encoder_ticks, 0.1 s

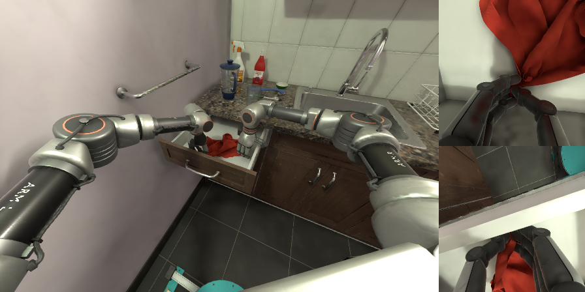R joints 83 39 -93 75 -93 81 88, 620 -254 67, 0 0 -100, -61 79 0, 0, tips 0 -12 146, 23 1 147, 0 6 148, -23 2 146. L joints 91 -1 -109 65 99 -73 121, 664 -21 66, 1 0 -100, -56 -83 0, 0, tips 0 8 145, 23 6 144, 0 -8 148, -23 5 144. Torso joints 597. Base. Head -12 43. Camera 130 -17 612, 72 -15 -68, -20 -98 0
2990,2494,984,2898,984,2966,3050,0,0,-12,146,23,1,147,0,6,148,-23,2,146,3080,2039,810,2793,3169,1217,3425,0,0,8,145,23,6,144,0,-8,148,-23,5,144,597,0,0,2048,1917,2537

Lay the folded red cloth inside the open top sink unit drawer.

2988,2492,984,2896,987,2966,3048,0,0,7,138,23,-4,143,0,-6,143,-23,-3,144,3079,2038,810,2787,3170,1215,3421,0,0,-6,138,23,6,144,0,4,143,-23,6,143,596,0,0,2048,1919,2537
